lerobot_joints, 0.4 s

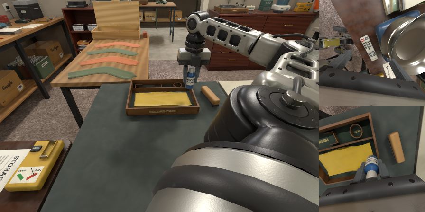R joints 100 105 -91 89 88 -99 41, 261 -611 103, 0 1 -100, -84 -55 0, 33. L joints 99 66 -71 132 104 -104 -22, 327 234 192, 14 -1 -99, 99 0 14, 110. Torso joints 307. Base. Head -59 39. Camera 84 -73 411, 40 -67 -63, -86 -52 0
{"right_j1.pos": 100.0, "right_j2.pos": 104.9, "right_j3.pos": -91.1, "right_j4.pos": 89.2, "right_j5.pos": 87.5, "right_j6.pos": -98.8, "right_j7.pos": 40.9, "right_grip.pos": 30, "left_j1.pos": 98.6, "left_j2.pos": 65.9, "left_j3.pos": -71.1, "left_j4.pos": 131.8, "left_j5.pos": 103.8, "left_j6.pos": -103.8, "left_j7.pos": -22.2, "left_grip.pos": 100, "t1.pos": 306.6, "forward.pos": 0.0, "left.pos": 0.0, "turn_left.pos": 0.0, "pan.pos": -58.9, "tilt.pos": 38.9}

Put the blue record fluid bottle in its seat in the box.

{"right_j1.pos": 98.5, "right_j2.pos": 97.2, "right_j3.pos": -92.0, "right_j4.pos": 77.2, "right_j5.pos": 87.6, "right_j6.pos": -96.2, "right_j7.pos": 36.7, "right_grip.pos": 0, "left_j1.pos": 98.6, "left_j2.pos": 65.9, "left_j3.pos": -71.1, "left_j4.pos": 131.8, "left_j5.pos": 103.8, "left_j6.pos": -103.8, "left_j7.pos": -22.2, "left_grip.pos": 100, "t1.pos": 306.7, "forward.pos": 0.0, "left.pos": 0.0, "turn_left.pos": 0.0, "pan.pos": -58.9, "tilt.pos": 39.0}
